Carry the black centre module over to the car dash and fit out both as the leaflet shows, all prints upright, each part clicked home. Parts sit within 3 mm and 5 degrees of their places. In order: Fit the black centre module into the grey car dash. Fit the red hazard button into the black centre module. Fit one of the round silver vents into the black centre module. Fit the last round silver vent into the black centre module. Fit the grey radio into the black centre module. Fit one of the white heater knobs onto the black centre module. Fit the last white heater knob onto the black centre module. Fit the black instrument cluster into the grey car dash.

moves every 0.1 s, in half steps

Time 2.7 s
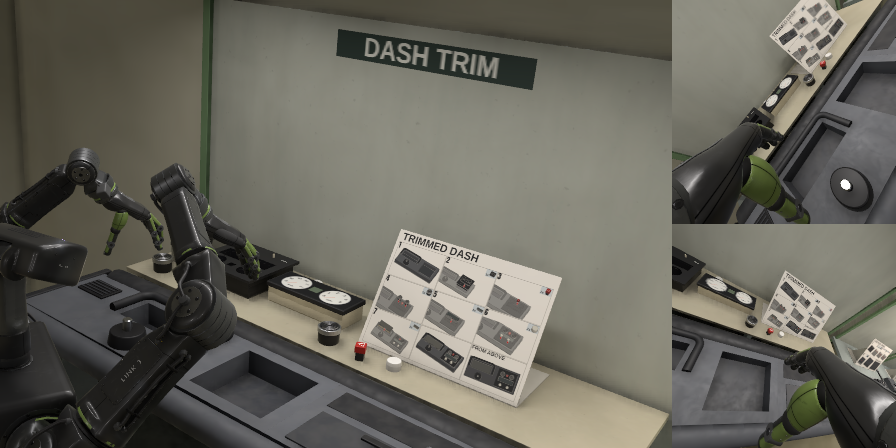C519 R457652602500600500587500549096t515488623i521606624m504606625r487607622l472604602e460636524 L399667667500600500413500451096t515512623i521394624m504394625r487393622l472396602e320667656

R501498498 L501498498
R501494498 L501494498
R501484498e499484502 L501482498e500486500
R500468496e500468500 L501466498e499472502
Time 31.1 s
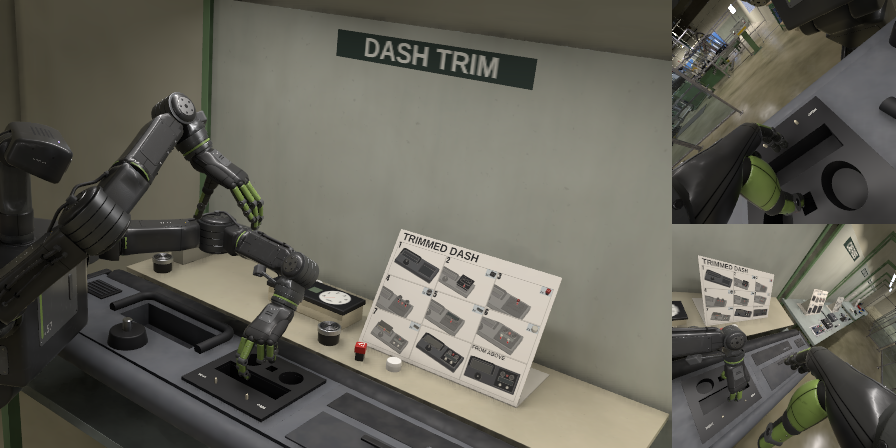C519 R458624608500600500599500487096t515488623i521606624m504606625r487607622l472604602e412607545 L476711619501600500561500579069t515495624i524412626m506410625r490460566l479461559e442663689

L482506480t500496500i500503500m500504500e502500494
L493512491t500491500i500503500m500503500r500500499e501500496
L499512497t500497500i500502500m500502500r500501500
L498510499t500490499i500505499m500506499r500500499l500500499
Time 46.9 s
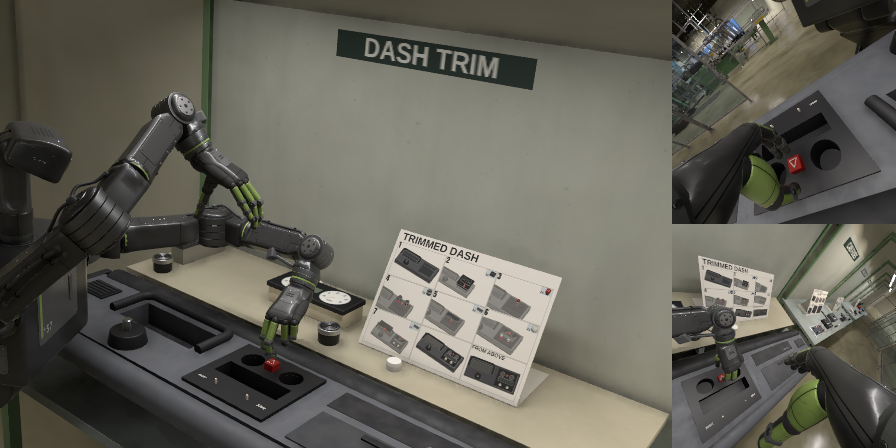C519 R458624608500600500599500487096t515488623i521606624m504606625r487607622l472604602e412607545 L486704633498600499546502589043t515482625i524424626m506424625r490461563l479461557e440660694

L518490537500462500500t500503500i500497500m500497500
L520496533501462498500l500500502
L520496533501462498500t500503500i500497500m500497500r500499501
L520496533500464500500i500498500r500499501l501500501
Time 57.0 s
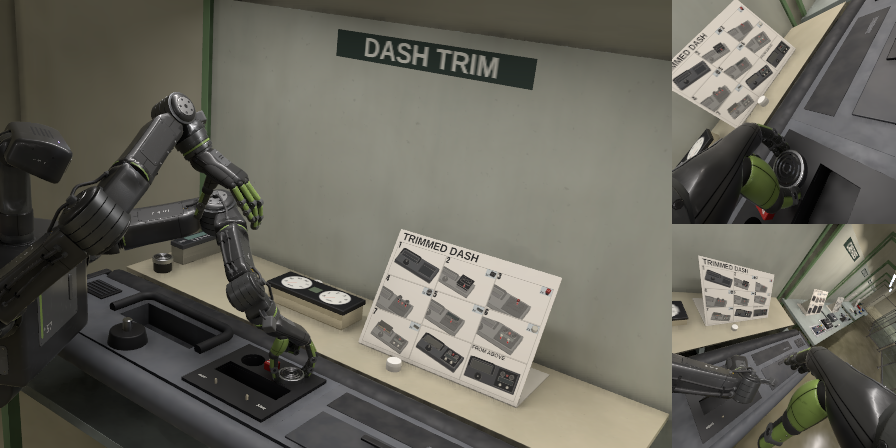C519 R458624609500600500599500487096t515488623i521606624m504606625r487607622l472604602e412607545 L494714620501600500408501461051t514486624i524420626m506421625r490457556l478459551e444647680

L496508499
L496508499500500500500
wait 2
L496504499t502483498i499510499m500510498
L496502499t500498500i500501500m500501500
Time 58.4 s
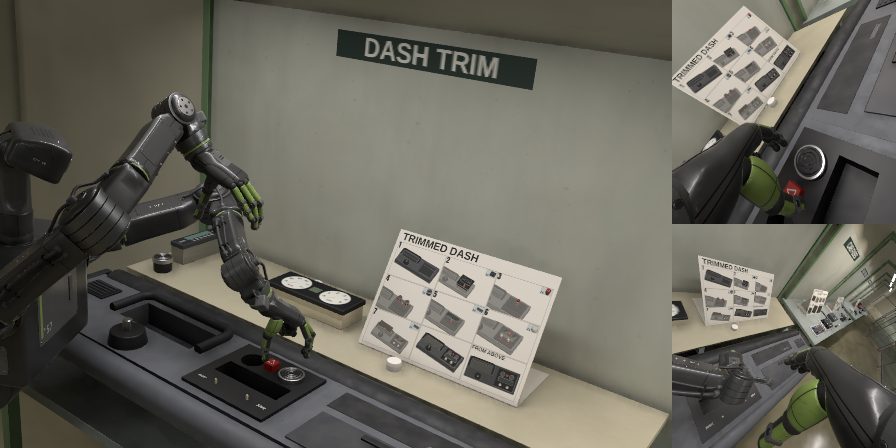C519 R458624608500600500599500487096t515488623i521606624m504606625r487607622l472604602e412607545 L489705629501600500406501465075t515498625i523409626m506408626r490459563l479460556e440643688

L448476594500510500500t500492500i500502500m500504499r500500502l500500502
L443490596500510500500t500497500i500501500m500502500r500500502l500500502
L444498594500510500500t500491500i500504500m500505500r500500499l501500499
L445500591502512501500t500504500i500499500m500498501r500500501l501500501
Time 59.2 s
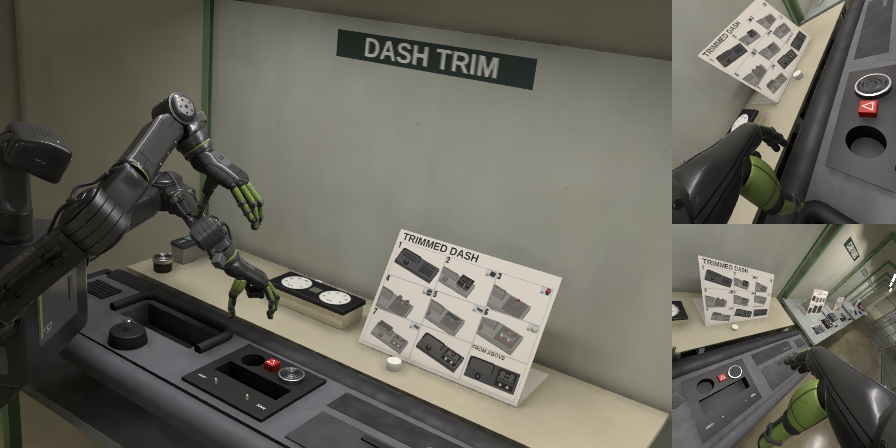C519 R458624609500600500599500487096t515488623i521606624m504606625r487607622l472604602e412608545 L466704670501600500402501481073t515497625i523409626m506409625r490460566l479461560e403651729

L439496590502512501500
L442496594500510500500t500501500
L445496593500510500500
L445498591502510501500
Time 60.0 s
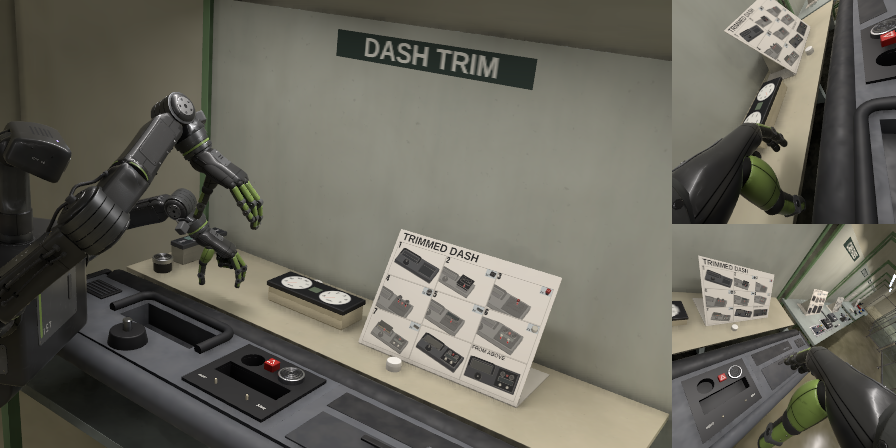C519 R458624609500600500599500487096t515488623i521606624m504606625r487607622l472604602e412608545 L442703712501600499400501497074t515498625i523409626m506408625r490460566l479461560e351680733

L445500593502512501500e434536471
L445502591502510501500m500499500e448530472
L445500591502510501500
L445498593502512501500
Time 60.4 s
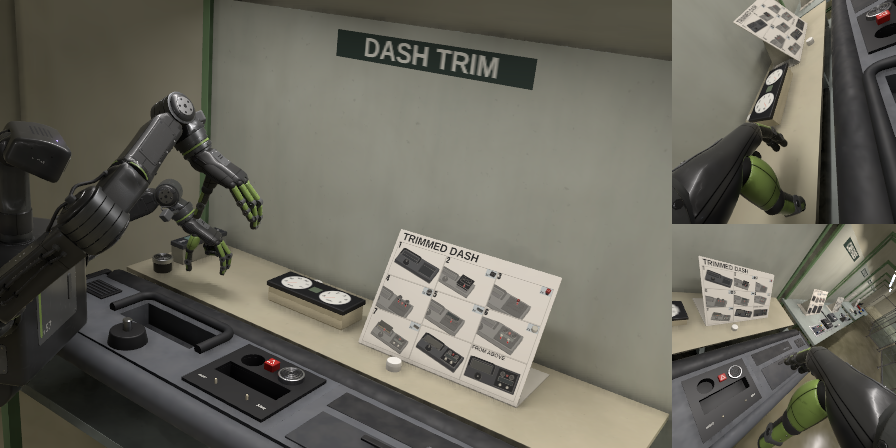C519 R458624609500600500599500487096t515488623i521606624m504606625r487607622l472604602e412608545 L430703732501600499400501506075t515498625i523409626m506408625r490460566l479461560e339687727

L446496595502512501500e481508489
L448494589500510500500e491504495
L459496570500508500500e496500499
L472498547502506501500e500498500
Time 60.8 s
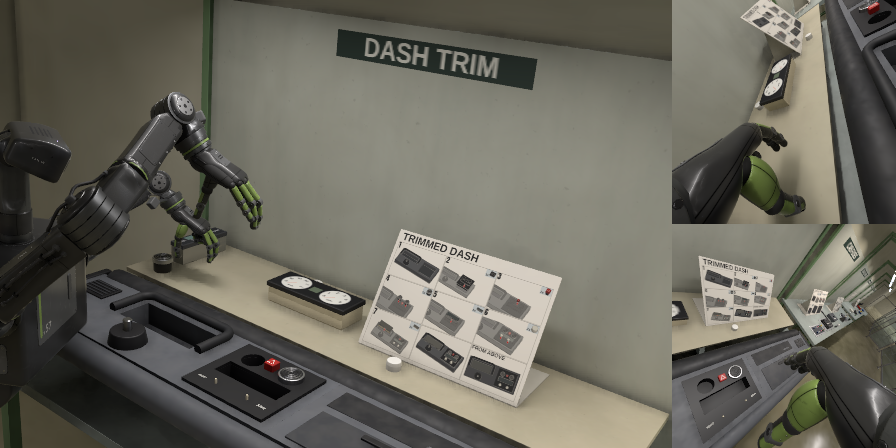C519 R458624609500600500599500487096t515488623i521606624m504606625r487607622l472604602e412608545 L419703750501600499401501513075t515498625i523409626m506408625r490460566l479461560e336688725

L487498523
L496498505
hold
hold
hold
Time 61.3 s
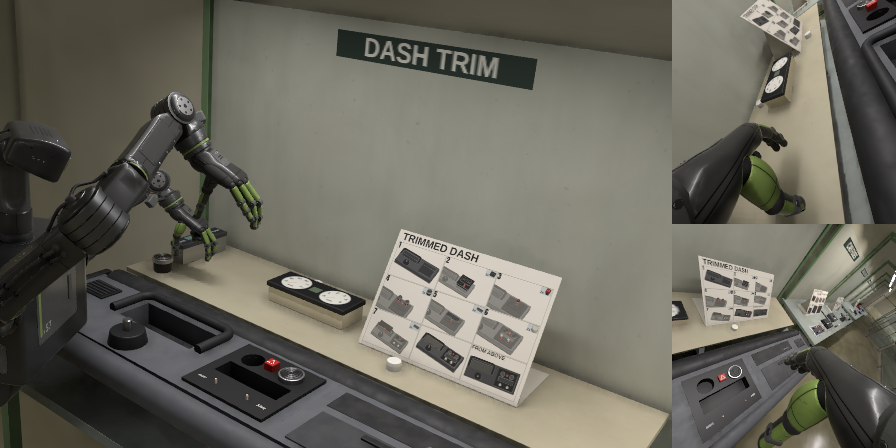C519 R458624609500600500599500487096t515488623i521606624m504606625r487607622l472604602e413607544 L418703752501600500401501513075t515498625i523409626m506408625r490460566l479461560e336688725

hold
L503498499
L505498498
hold
hold
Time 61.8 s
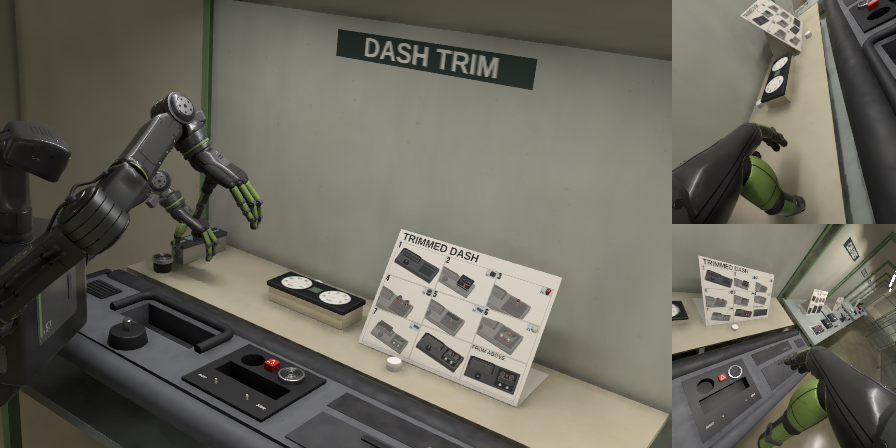C519 R458624609500600500599500487096t515488623i521606624m504606625r487607622l472604602e413607544 L419703752501600500401501513075t515498625i523409626m506408625r490460566l479461560e336687726

hold
B496502500
B486508500
B473516501
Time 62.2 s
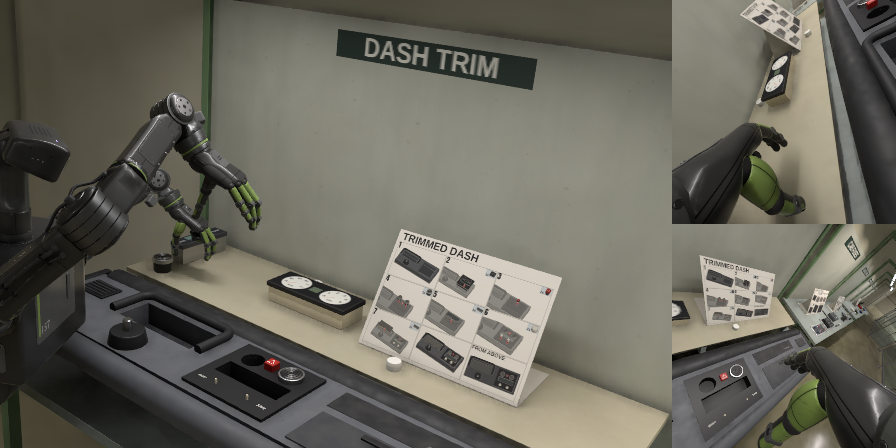C519 R457625609499600500599501487096t515488623i521606624m504606625r487607622l472604602e410607546 L418703753500600500401500513075t515498625i523409626m506408625r490460566l479461560e334687727

B462522501
B457526501
B457526501
B464521501
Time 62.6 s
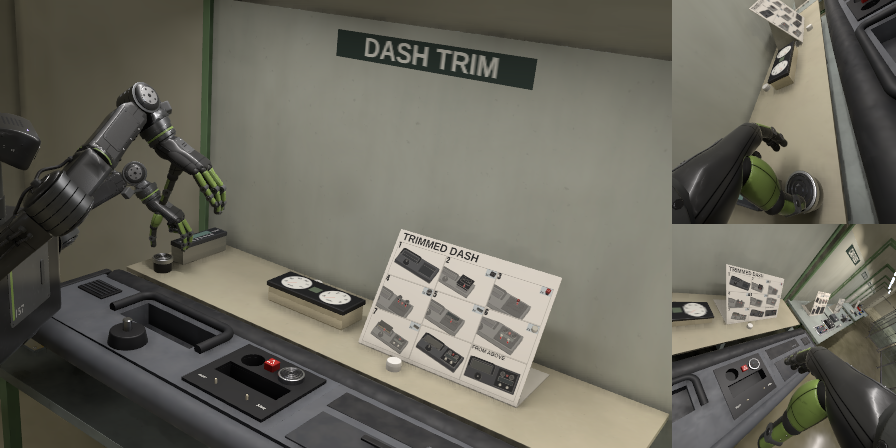C519 R436624626500600499599499487096t515488623i521606624m504606625r487607622l472604602e394607560 L397704769501600499401501513075t515498625i523409626m506408625r490460566l479461560e318687740

B476514501
B490506501
hold
hold
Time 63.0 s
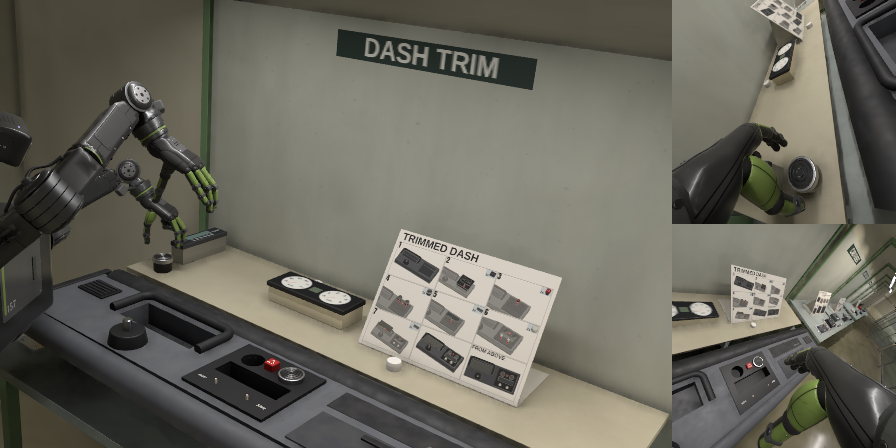C519 R435624627500600500599500487096t515488623i521606624m504606625r487607622l472604602e389608563 L395703771501600500401501513075t515498625i523409626m506408625r490460566l479461560e312687745

hold
hold
hold
hold
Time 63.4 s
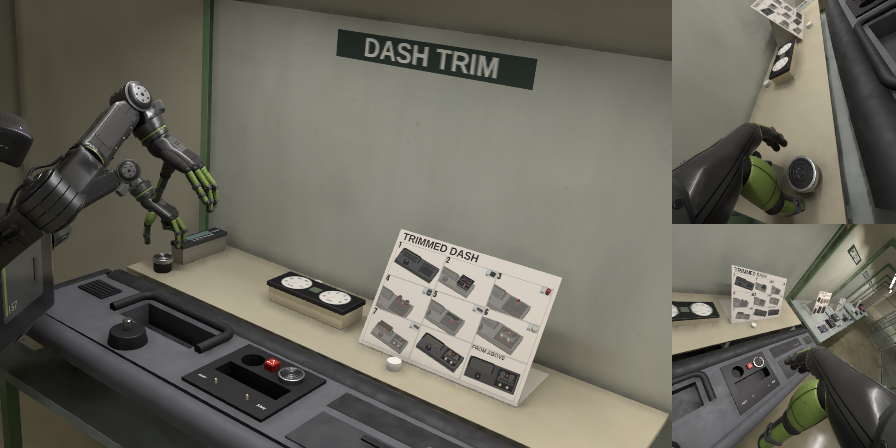C519 R434624629500600500599500487096t515488623i521606624m504606625r487607622l472604602e389607564 L394703771501600499401501513075t515498625i523409626m506408625r490460566l479461560e312687744

hold
hold
hold
hold
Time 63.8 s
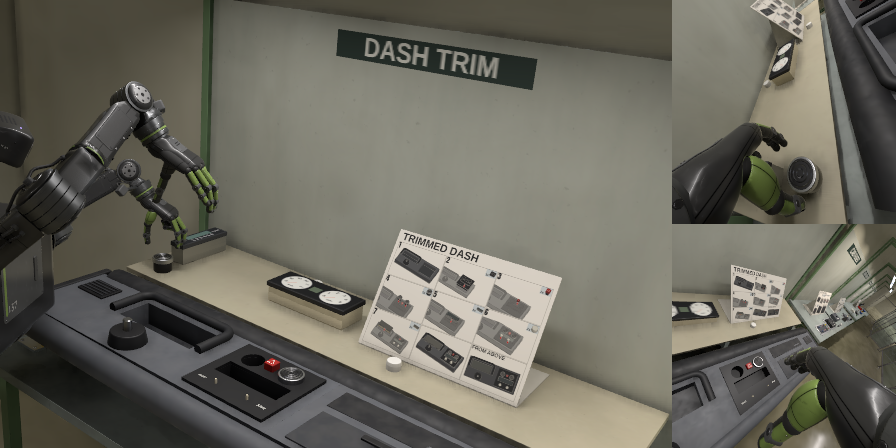C519 R434624628500600500599500487096t515488623i521606624m504606625r487607622l472604602e389607564 L394703771501600500401501513075t515498625i523409626m506408625r490460566l479461560e312687744

hold
hold
hold
hold
L501510496
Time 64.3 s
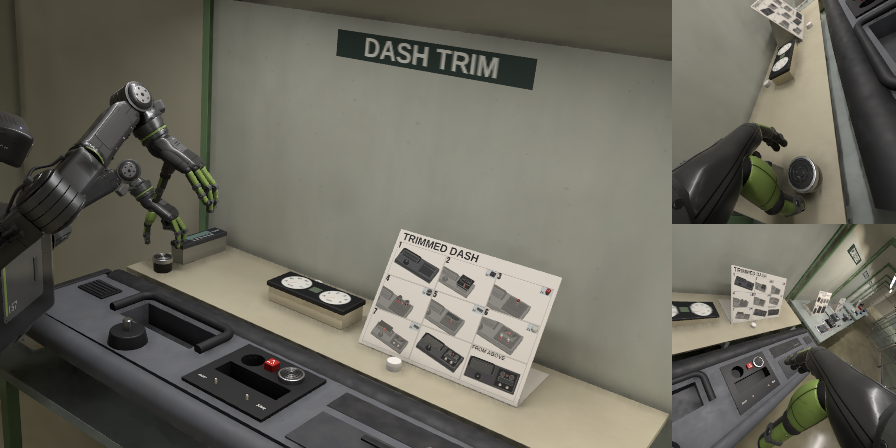C519 R434624628500600500599500487096t515488623i521606624m504606625r487607622l472604602e389607564 L394703771501600500401501513075t515498625i523409626m506408625r490460566l479461560e312687744

L502524494
L500536496
L499540497502500501500
L499532497
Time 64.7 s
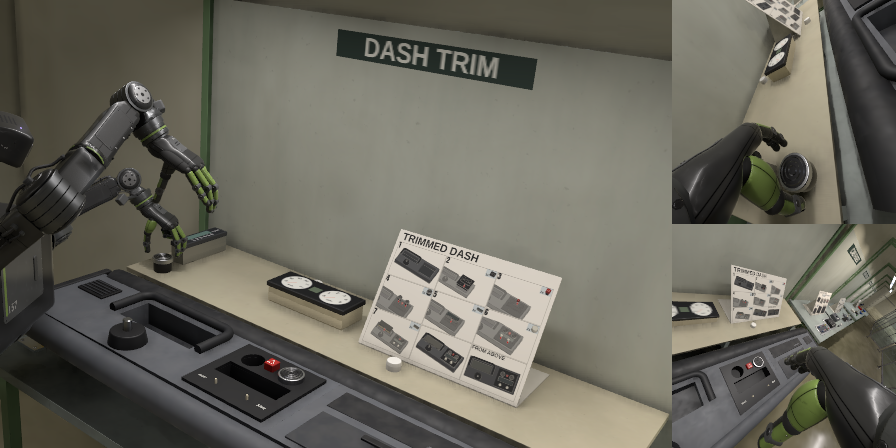C519 R434624628500600500599500487096t515488623i521606624m504606625r487607622l472604602e389607564 L394711771501600500401501513075t515498625i523409626m506408625r490460566l479461560e310689743

L499520497
hold
hold
L501498498
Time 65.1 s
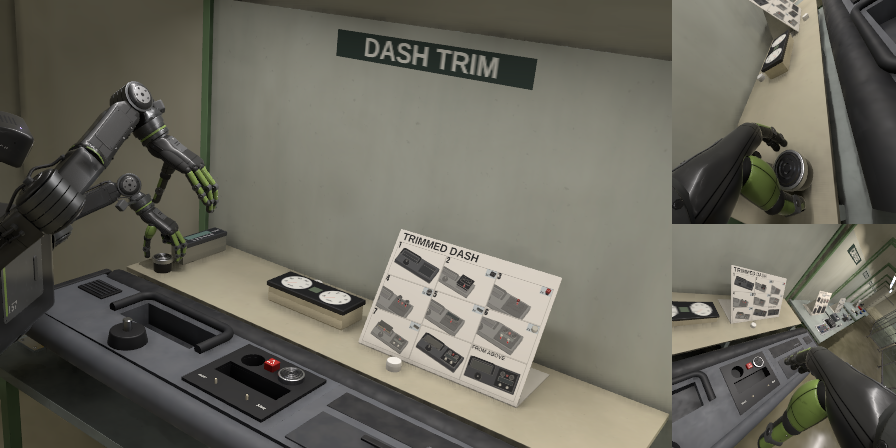C519 R434624628500600500599500487096t515488623i521606624m504606625r487607622l472604602e389607564 L394714771500600500401500513075t515498625i523409626m506408625r490460566l479461560e309690742

Lt500489500i500510500m500512500
hold
Lt500490500i500509500m500512500
Lt500491500i500510500m500510500
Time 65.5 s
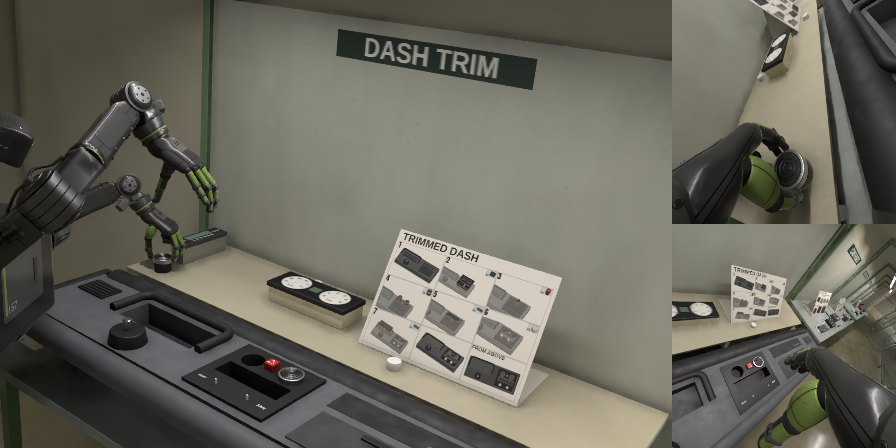C519 R434624628500600500599500487096t515488623i521606624m504606625r487607622l472604602e389607564 L394714771500600500401500513054t515489625i523419626m506420626r490460566l479461560e309690742

Lt500498500i500501500m500502500
Lt501485498i500505499m500506498r500500498l500500498
Lt502473495i499509498m500510496r500500497
Lt502470494i499513498m500513496r500500497l501500497
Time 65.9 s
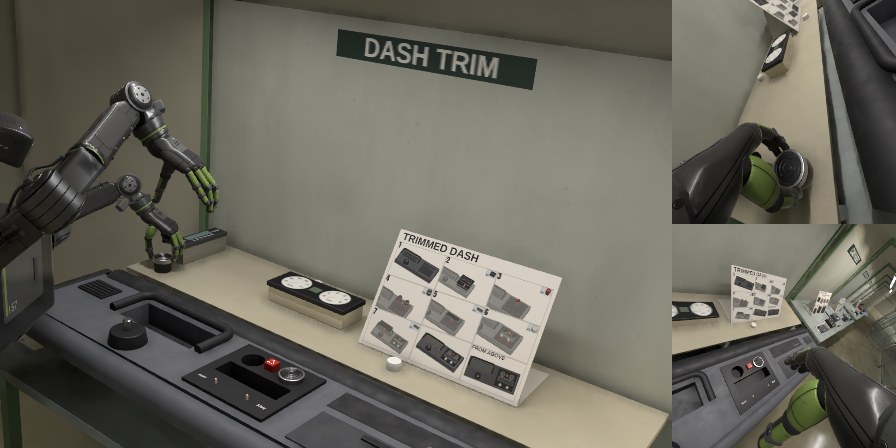C519 R434624628500600500599500487096t515488623i521606624m504606625r487607622l472604602e389607564 L394714771500600500401500513051t515486625i524419625m506420625r490460564l479461558e309690742

Lt502469493i499517497m500517496r500500497
Lr500500497l501499498
Lr500500497l500500498
Lr500500497l500500498
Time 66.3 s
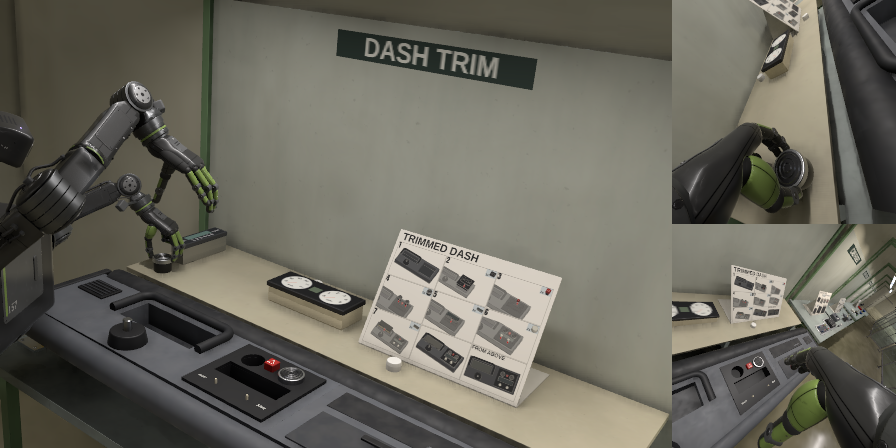C519 R434624628500600500599500487096t515488623i521606624m504606625r487607622l472604602e389607564 L394714771500600500401500513051t515487625i524420625m506421625r490460561l479460555e309690742

hold
L501486496r500499497l500499498
L504464495e512494509
L513446477499498502500e516486514
